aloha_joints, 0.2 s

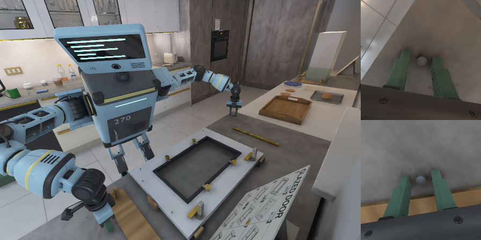R joints 132 48 -125 101 -85 64 -49, 512 -291 15, 0 0 -100, -99 -14 0, 30. L joints 80 101 -80 71 -74 66 -91, 270 761 14, 0 0 -100, 86 51 0, 30. Torso joints 384. Base. Camera 960 -261 610, -72 51 -47, 61 79 -5
[1.393, 1.758, -1.395, 1.245, -1.283, 1.150, -1.595, 0.28, 2.305, 0.835, -2.178, 1.759, -1.487, 1.117, -0.852, 0.28, 0.384, 0.000, 0.000, 0.000]

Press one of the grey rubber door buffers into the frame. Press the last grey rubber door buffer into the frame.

[1.393, 1.759, -1.393, 1.246, -1.284, 1.152, -1.595, 0.22, 2.305, 0.835, -2.178, 1.760, -1.487, 1.117, -0.851, 0.22, 0.384, 0.000, 0.000, 0.000]
